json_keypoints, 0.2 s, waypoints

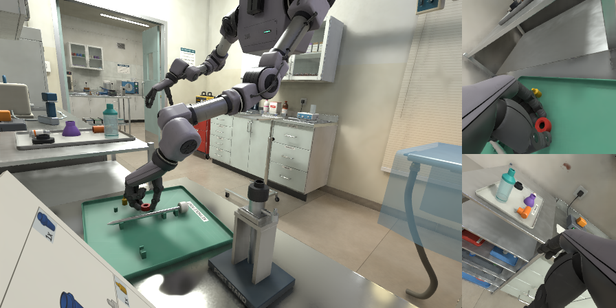R 344 -388 240, 0 0 -100, 100 0 0, 96, tips 15 -12 123, 26 105 124, 5 106 125, -16 106 122, -40 102 103. L 582 187 19, 0 0 -100, -76 64 0, 20, tips 15 -28 124, 22 -63 125, 5 -62 125, -11 -40 65, -27 -38 58. Base. Camera 735 779 327, -57 -78 -26, -82 57 7
{"right": {"points": [344.2, -388.3, 359.7, 286.2, -388.3, 239.7, 402.2, -388.3, 239.8], "thumb": [15.0, -12.0, 123.1], "index": [25.9, 105.4, 124.4], "middle": [5.0, 106.2, 125.3], "ring": [-16.1, 106.2, 121.7], "little": [-39.7, 102.0, 103.2]}, "left": {"points": [581.8, 186.4, 138.7, 566.4, 199.6, 18.8, 596.8, 174.0, 18.6], "thumb": [14.9, -27.9, 124.3], "index": [21.9, -63.1, 125.3], "middle": [5.0, -62.3, 125.0], "ring": [-11.3, -40.2, 64.8], "little": [-27.1, -37.8, 58.4]}, "base": [0.0, 0.0, 0.000]}

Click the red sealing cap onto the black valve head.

{"right": {"points": [344.0, -388.4, 359.8, 286.0, -388.4, 239.8, 402.0, -388.4, 239.8]}, "left": {"points": [580.8, 185.7, 138.2, 570.9, 194.5, 18.3, 590.3, 177.7, 18.2], "thumb": [15.7, -36.6, 122.5], "index": [21.9, -58.1, 124.3], "middle": [5.0, -58.2, 124.0], "ring": [-11.3, -40.2, 61.8], "little": [-27.1, -37.8, 56.7]}, "base": [0.1, -0.5, 0.000]}
